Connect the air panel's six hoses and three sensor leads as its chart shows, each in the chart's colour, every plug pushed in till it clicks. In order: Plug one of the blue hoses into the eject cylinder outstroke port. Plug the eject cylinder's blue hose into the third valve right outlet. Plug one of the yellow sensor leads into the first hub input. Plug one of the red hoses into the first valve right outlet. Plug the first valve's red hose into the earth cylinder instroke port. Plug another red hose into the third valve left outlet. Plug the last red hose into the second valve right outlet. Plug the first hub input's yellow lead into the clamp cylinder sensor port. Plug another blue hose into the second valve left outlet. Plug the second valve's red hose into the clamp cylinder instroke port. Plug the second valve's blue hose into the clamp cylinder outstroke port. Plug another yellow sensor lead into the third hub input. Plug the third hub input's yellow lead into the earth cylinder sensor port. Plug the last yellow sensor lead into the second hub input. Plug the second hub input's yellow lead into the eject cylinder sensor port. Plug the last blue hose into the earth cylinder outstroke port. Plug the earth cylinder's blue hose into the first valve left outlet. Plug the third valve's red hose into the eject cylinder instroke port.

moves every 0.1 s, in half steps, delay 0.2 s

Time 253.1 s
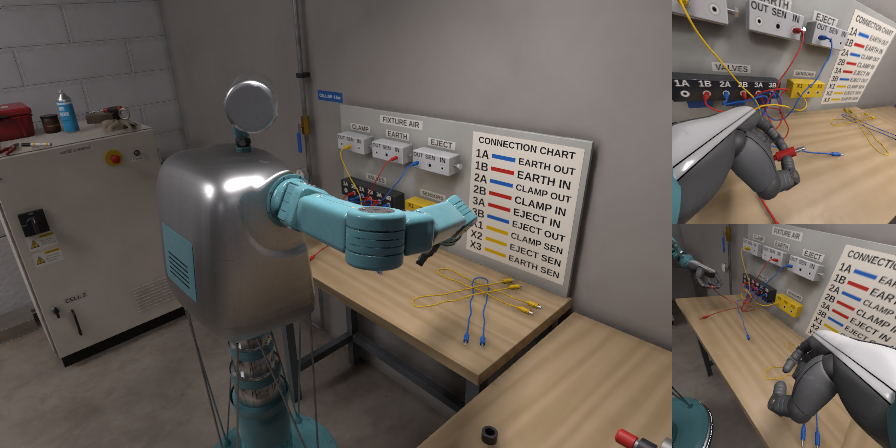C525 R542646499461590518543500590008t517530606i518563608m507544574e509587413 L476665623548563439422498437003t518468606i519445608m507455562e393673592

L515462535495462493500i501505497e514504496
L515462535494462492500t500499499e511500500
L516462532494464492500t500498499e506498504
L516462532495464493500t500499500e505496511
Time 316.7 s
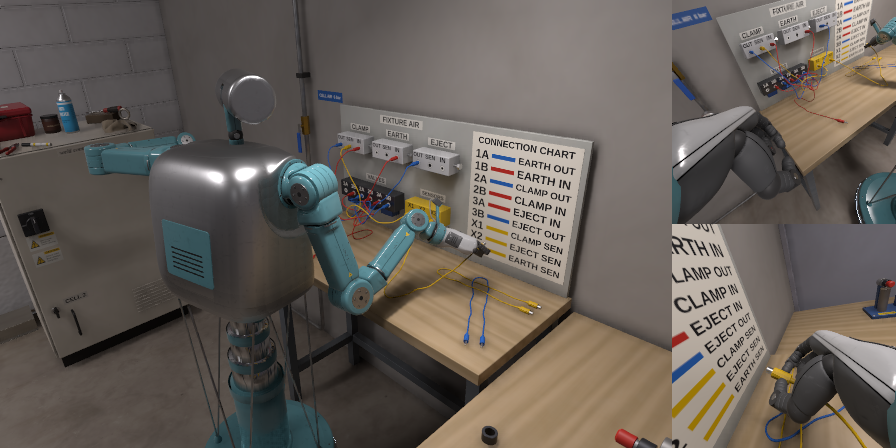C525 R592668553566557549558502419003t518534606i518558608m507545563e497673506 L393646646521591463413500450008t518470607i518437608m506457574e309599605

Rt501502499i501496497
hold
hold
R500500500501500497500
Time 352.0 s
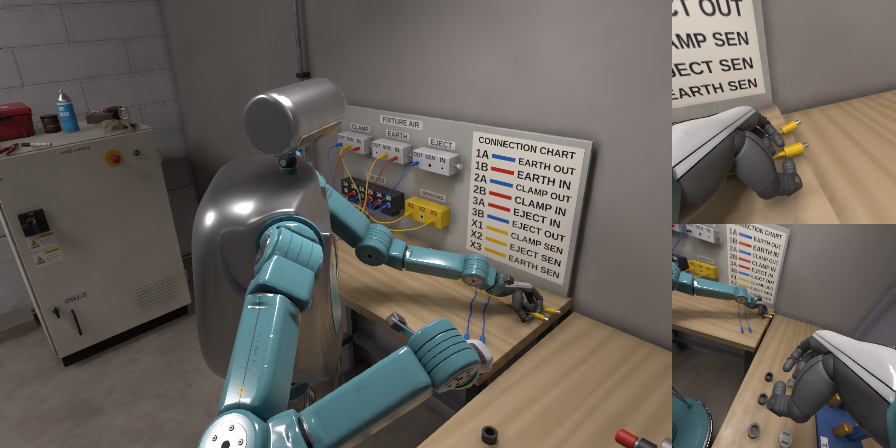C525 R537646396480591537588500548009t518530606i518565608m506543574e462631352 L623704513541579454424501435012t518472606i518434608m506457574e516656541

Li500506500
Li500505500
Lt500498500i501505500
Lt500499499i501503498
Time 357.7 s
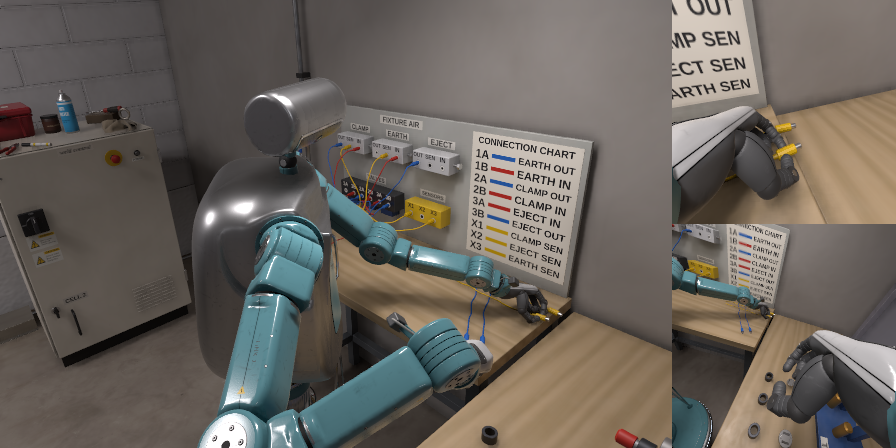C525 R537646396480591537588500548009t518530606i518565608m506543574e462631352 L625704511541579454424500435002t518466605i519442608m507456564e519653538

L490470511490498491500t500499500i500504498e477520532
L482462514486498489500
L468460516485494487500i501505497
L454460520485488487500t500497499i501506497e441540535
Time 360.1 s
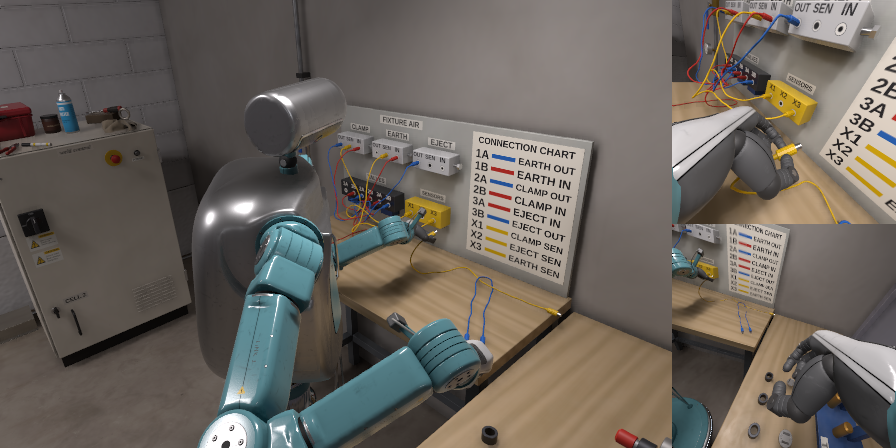C525 R537646396480590537588500548009t518530606i518565608m506543574e462631352 L560667578580554526534496406003t518466606i518442608m507455562e467674556

L455474583501460497500e515498509
L467474584501460497500
L481480582501464497500
L492486578500468500500e548496494
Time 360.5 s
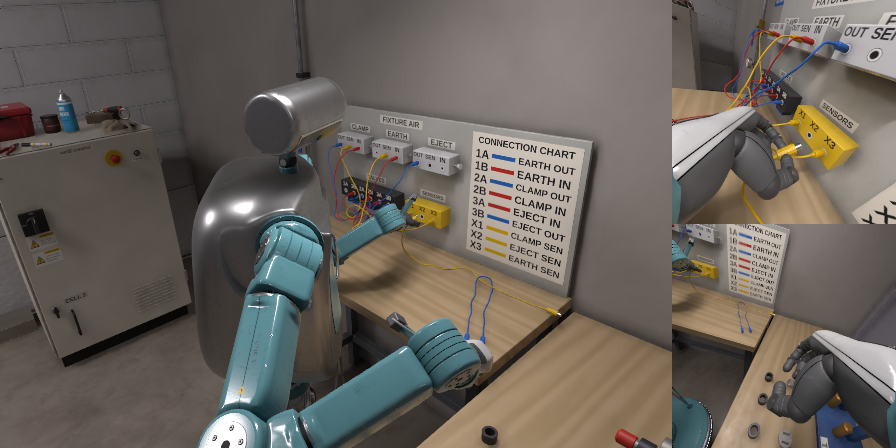C525 R537646396480591537588500548009t518530606i518565608m506543574e462631352 L549661595570553548559495419003t518466606i518442608m507455562e470673558

L502496565496476506500e550494494
L511508550493486510500
L516518532489498514500t502493498i502509495
L518528516484506518500t501496499i501507496
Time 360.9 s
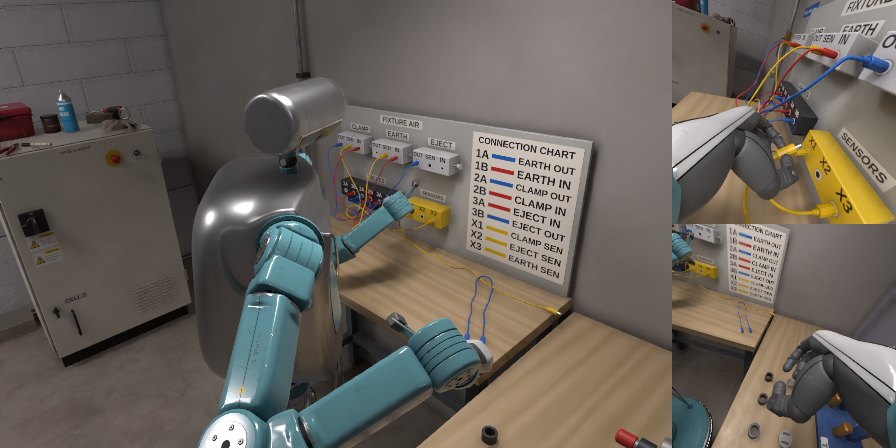C525 R537646396480591537588500548009t518530606i518565608m506543574e462631352 L548660611558555560574495433003t518466606i518442608m507455562e479672558

L516534502481512521500t501497499i501506497
L515538495481516521500t501497499
L515534494482516519500
L511530495485514515500
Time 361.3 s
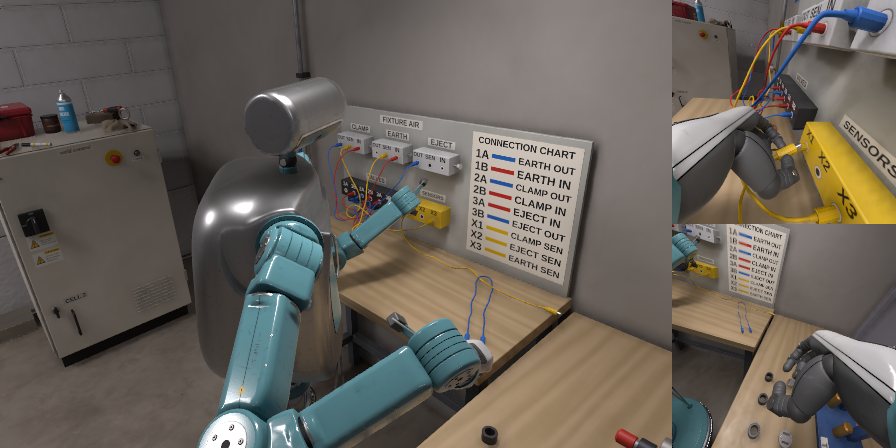C525 R537646396480591537588500548009t518530606i518565608m506543574e462631352 L551666614553569550571497430003t518467606i518442608m507455562e483671559

L508520494490510511500
L505512498493506505500
L504506498496504502500
L500504500498502501500
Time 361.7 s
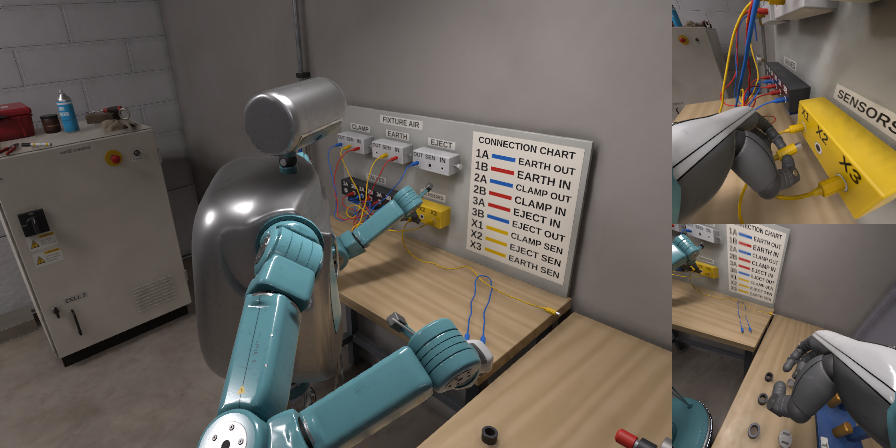C525 R537646396480591537588500548009t518530606i518565608m506543574e462631352 L553672612549578539565497424004t519467607i518442608m507455562e484670559

hold
hold
hold
hold
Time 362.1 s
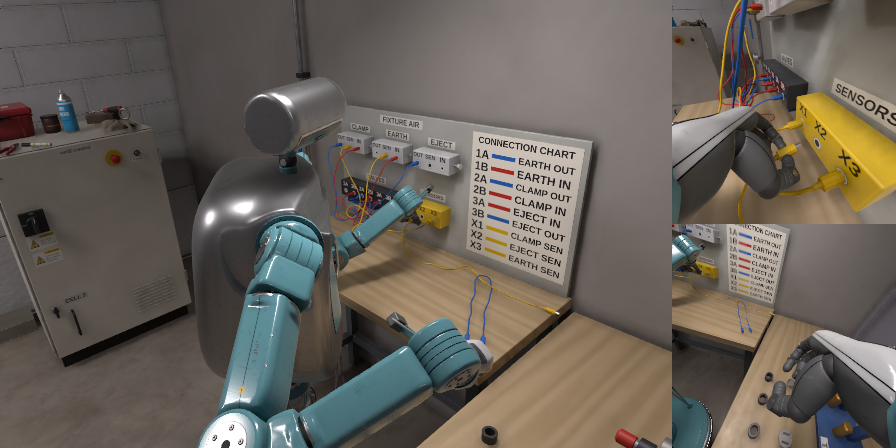C525 R537646396480591537588500548009t518530606i518565608m506543574e462631352 L553673612549579537564496423004t519467607i518442608m507455562e484670559

L507500506502506504500
L514502511503510507500
L517502514502514510500
L517502514501514508500e501492523
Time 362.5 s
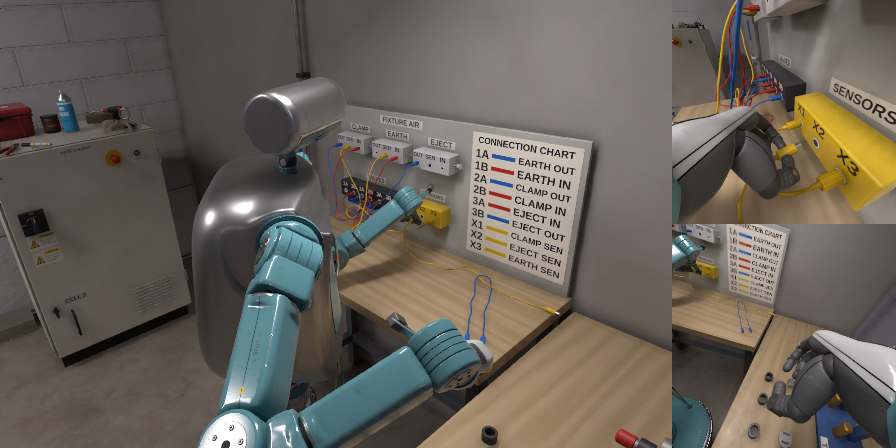C525 R537646396480591537588500548009t518530606i518565608m506543574e462631352 L554673613549580536561499421004t519467607i518442608m507455562e484670561

L515502513502510505500
L511500510
L510500507497502503500
L509498505494500507500
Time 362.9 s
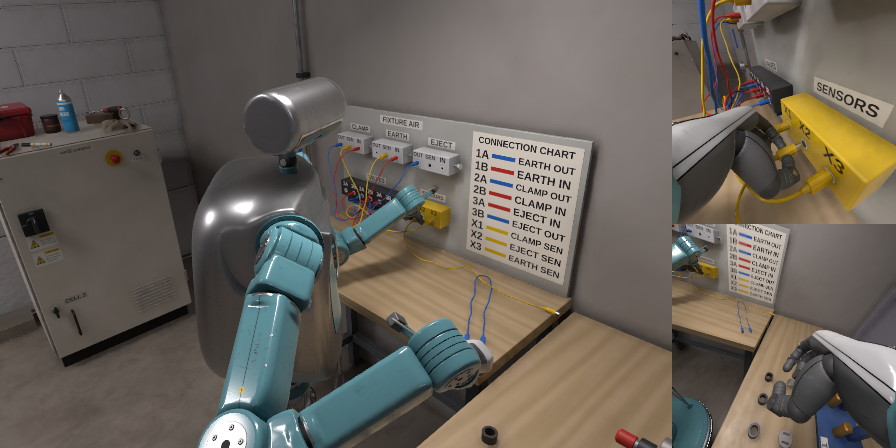C525 R537646396480591537588500548009t518530606i518565608m506543574e462631352 L557674616547581534556502417004t519467607i518442608m507455562e485668564

L506496504493500510500
L504496505493500510500
Lt500495498i501507496
Lt500494497i501508495
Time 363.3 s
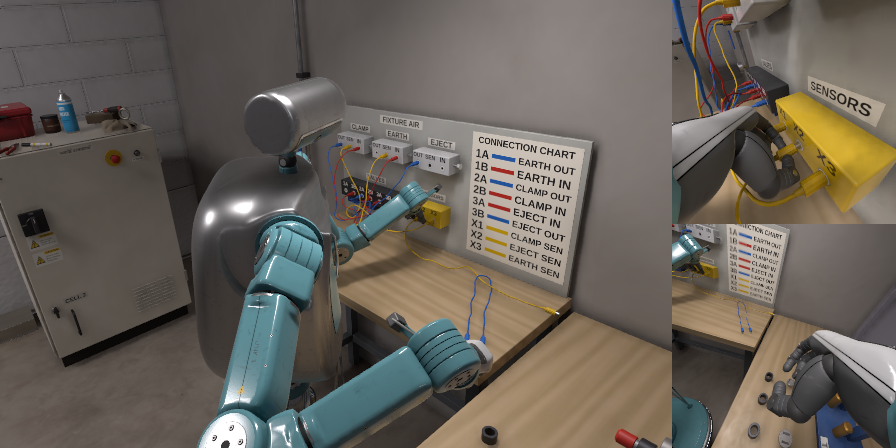C525 R537646396480591537588500548009t518530606i518565608m506543574e462631352 L558673616542585530556502417004t519467607i518442608m507455562e489667565

Lt501493497i502509495
Lt501492497
Lt501491496i502510494
Lt501484492i503516490m500501501
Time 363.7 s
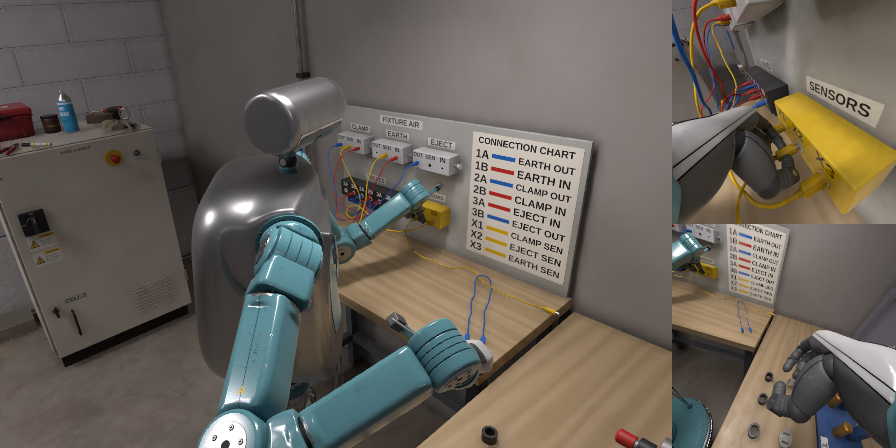C525 R537646396480591537588500548009t518530606i518565608m506543574e462631352 L558673616542586530556502417003t518467606i519442608m507455562e489666566

L504500498t503477486i505522484
Lt503476486i505523483m500500501
Li505524482
L506500499i506524482
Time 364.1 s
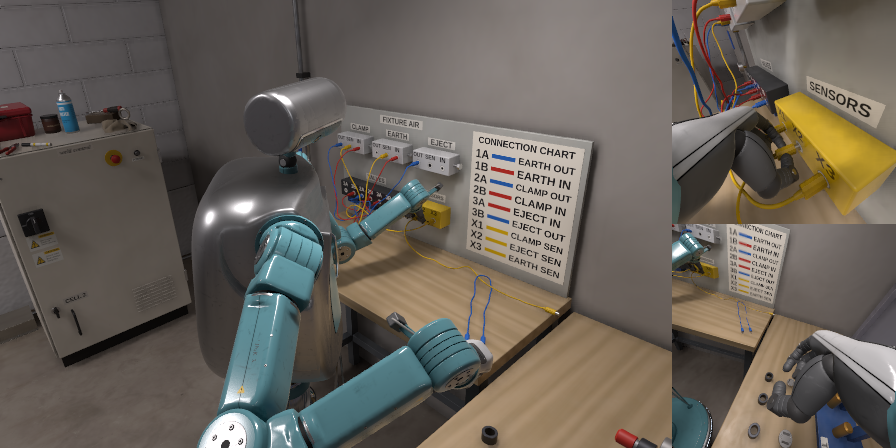C525 R537646397480591537588500548009t518530606i518565608m506543574e462631352 L558673617542586530556502417001t518465605i518442608m507455563e490666566

L510500502m500500499
L513498505
L516498506
L517498508
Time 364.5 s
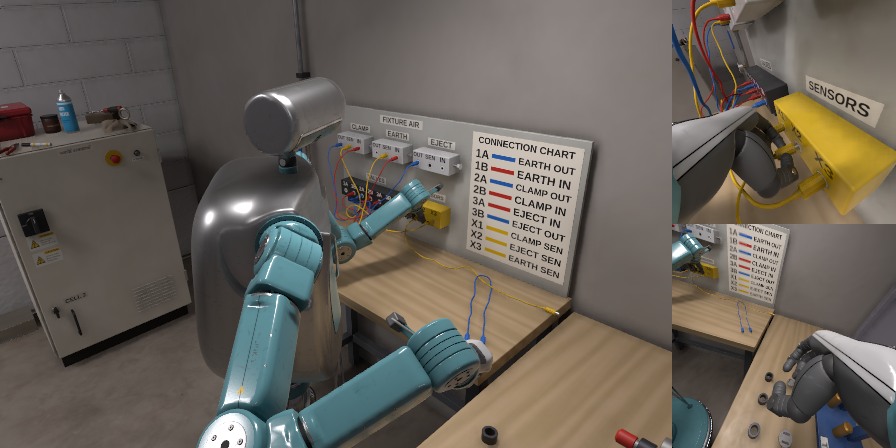C525 R537646396480591537588500548009t518530606i518565608m506543574e462631352 L559673617541586530556502417001t518464606i518442608m507455563e490666566

L519498509
L519496509
Lt504478485i506524483
hold
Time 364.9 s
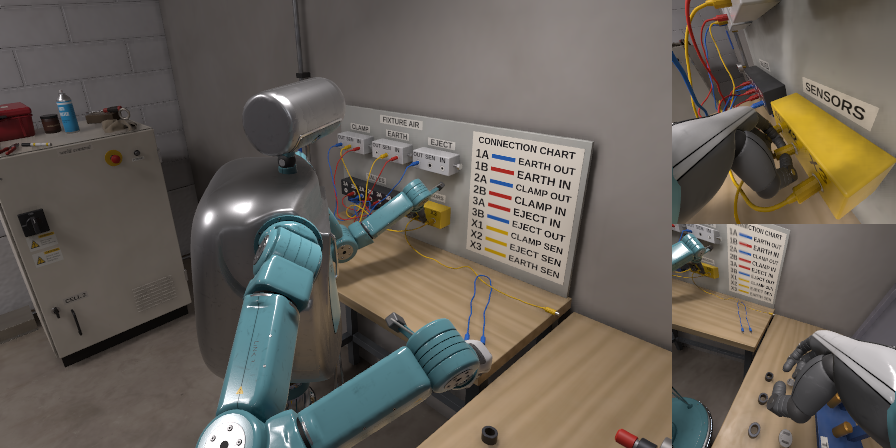C525 R537646396480591537588500548009t518530606i518565608m506543574e462631352 L560673618541586530556502417001t517464605i518442608m507455562e492665566

hold
L510498502
L504498500
L499500498
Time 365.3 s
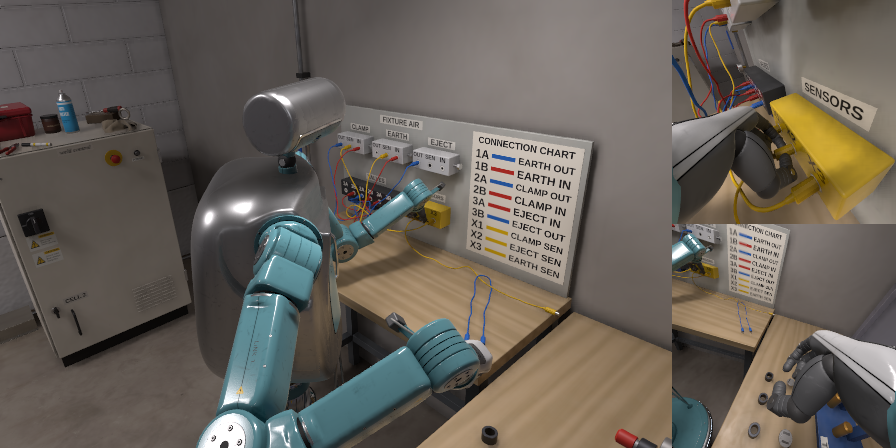C525 R537646396480591537588500548009t518530606i518565608m506543574e462631352 L560673618541586530556502417001t517464605i518442608m507455562e491666566

L496500495
hold
L498500496
hold
